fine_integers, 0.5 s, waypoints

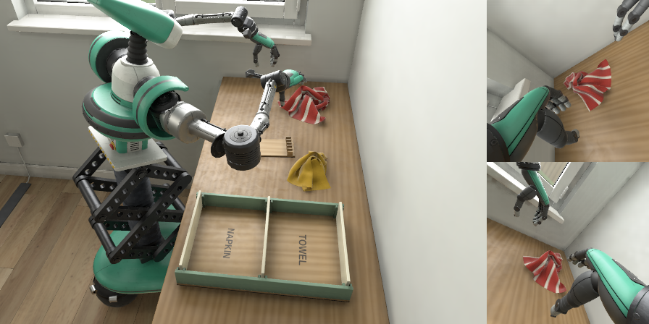R 555 -215 189, 36 17 -92, 83 38 40, 96, tips 15 -9 124, 21 103 125, 4 105 125, -12 103 122, -28 102 103. L 621 20 185, 0 0 -100, -88 48 0, 48, tips 15 -15 124, 21 -78 125, 4 -79 125, -13 -79 122, -27 -81 109. Base. Camera -324 -1186 975, 43 62 -66, 82 -57 0
55520,-21487,18899,15509,24237,5029,9600,1512,-855,12416,2104,10308,12502,398,10454,12524,-1248,10343,12167,-2823,10223,10336,62054,2048,18478,-16071,26987,-6,4822,1462,-1527,12420,2075,-7845,12518,414,-7854,12541,-1270,-7931,12202,-2744,-8078,10914,0,0,0

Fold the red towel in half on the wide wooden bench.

61345,-25047,13820,13986,25022,5860,7308,1514,313,12423,2096,9007,12531,403,8917,12523,-1242,8914,12164,-2719,8876,10919,65001,-579,13513,-16079,26977,-20,4697,1457,-1574,12418,2074,-7768,12517,414,-7754,12541,-1271,-7917,12200,-2743,-8063,10915,4,1,2
